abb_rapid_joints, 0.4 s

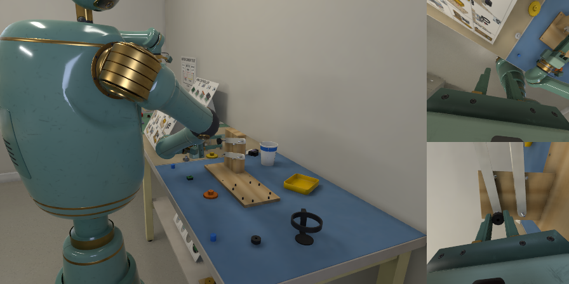R joints 64 -10 -117 68 36 -134 -116, 525 28 125, 96 -29 0, -8 -25 -97, 25. L joints 123 61 -111 118 139 -108 89, 393 286 300, 0 0 -100, 0 -100 0, 32. Torso joints 413. Base. Camera -234 -840 486, 61 73 -30, 77 -64 2
T_ROB_R: MoveAbsJ [64.5,-10.3,-116.6,68.0,36.0,-133.8,-116.3], vmax, fine, tool0;
T_ROB_R: g_MoveTo 24.8;
T_ROB_L: MoveAbsJ [123.4,61.4,-110.5,118.1,139.0,-107.6,88.5], vmax, fine, tool0;
T_ROB_L: g_MoveTo 32.2;
Set_torso [412.5];
Set_base [0.0,0.0,0.0];

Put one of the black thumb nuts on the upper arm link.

T_ROB_R: MoveAbsJ [65.6,-10.4,-117.6,66.4,35.7,-130.6,-117.3], vmax, fine, tool0;
T_ROB_R: g_MoveTo 15.0;
T_ROB_L: MoveAbsJ [123.4,61.4,-110.5,118.0,139.0,-107.5,88.5], vmax, fine, tool0;
Set_base [0.0,0.2,0.0];
